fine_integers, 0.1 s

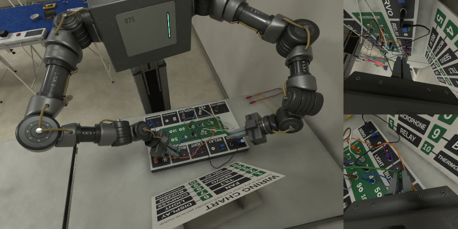R 473 -45 79, 37 58 -73, 84 -54 0, 11. L 525 186 167, -34 -69 -64, 90 -44 0, 2. Base. Camera 774 -129 831, -55 15 -82, 36 93 -6
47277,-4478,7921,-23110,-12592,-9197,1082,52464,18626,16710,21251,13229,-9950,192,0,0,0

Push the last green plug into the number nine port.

47489,-5974,7904,-23104,-12588,-9205,0,52452,18574,16728,21254,13231,-9948,0,9,0,2
